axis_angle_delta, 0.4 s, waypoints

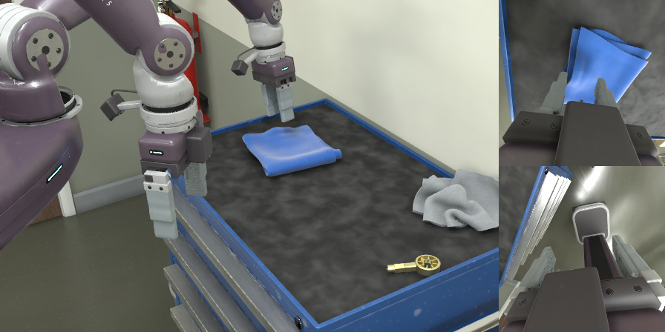R 345 64 225, 0 0 -100, 0 -100 0, 94. L 310 664 81, 13 -3 -99, 75 -65 12, 46. Camera 685 -619 708, -29 82 -49, 95 30 -6

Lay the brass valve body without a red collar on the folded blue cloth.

right position: 0.0 0.0 0.0; rotation: -0.95 -0.08 0.29 0.1
left position: 0.4 0.1 -0.1; rotation: 0.00 0.29 0.96 21.7; gripper: 5.0
